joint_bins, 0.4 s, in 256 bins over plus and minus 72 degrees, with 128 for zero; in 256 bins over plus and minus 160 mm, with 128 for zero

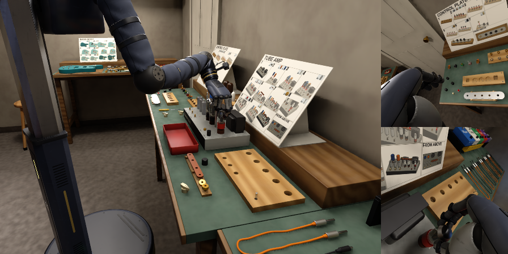R joints 6 23 -11 96 -12 -109 105, 420 -398 135, 0 0 -100, -18 -98 0, 20, tips 15 29 124, 23 64 125, 6 64 125, -10 43 56, -22 41 51. L joints 33 74 -18 129 63 -84 43, 458 330 454, 0 0 -100, -100 0 0, 96, tips 15 12 123, 21 -106 124, 4 -106 125, -13 -107 122, -28 -104 102. Torso joints 930. Base. Camera -291 -955 450, 64 66 -38, 72 -69 0

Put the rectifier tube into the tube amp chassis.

128 128 128 127 128 129 128 14 128 128 128 128 128 128 128 128 128 128 128 128 128 128 128 128 128 128 128 128 128 128 255 128 128 128 128 128 128 128 128 128 128 128 128 128 128 128 128 128 128 128
